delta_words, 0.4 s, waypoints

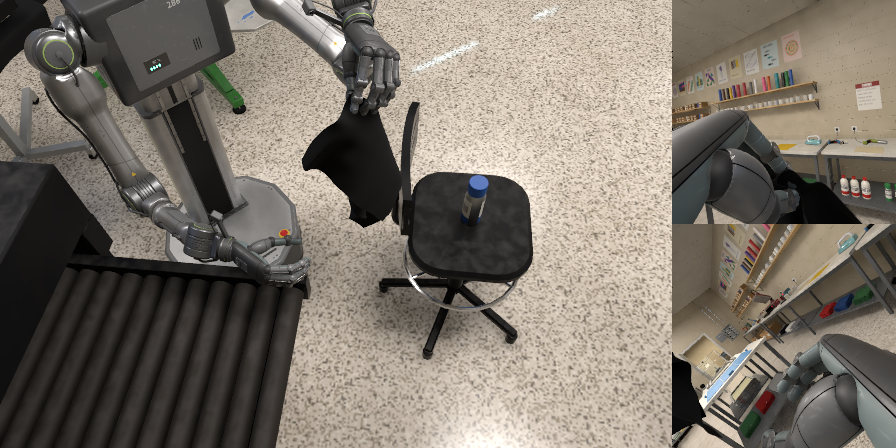R -160 1097 681, 92 18 34, 35 0 -94, 44, tips 18 25 148, 25 87 149, 5 87 149, -15 88 145, -33 90 130. L -7 705 761, -17 67 -72, -50 57 65, 0, tips 17 -43 148, 25 -60 149, 4 -62 149, -15 -65 144, -33 -71 130. Camera 2145, -5 82 57, 100 7 0

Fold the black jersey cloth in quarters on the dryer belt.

R right 0 open 1t500500500i500500500m500500500r500500500l500500500 L right 0 open 1t501492498i499505498m500501499l500500500
